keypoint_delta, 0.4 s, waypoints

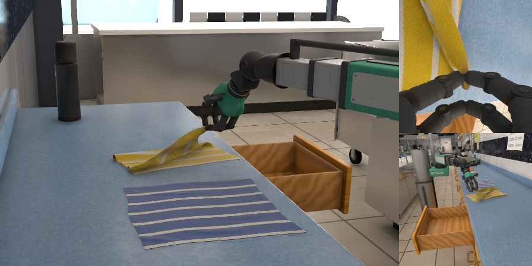R 38 367 1449, -40 74 54, -45 -67 59, 0, tips 18 -7 145, 18 7 143, -18 5 143, -18 -5 143. Camera 1184, 0 26 97, 100 -1 0

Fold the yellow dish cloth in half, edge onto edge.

R528516481543528472546535480t500523486i500470481m500472481r500528482
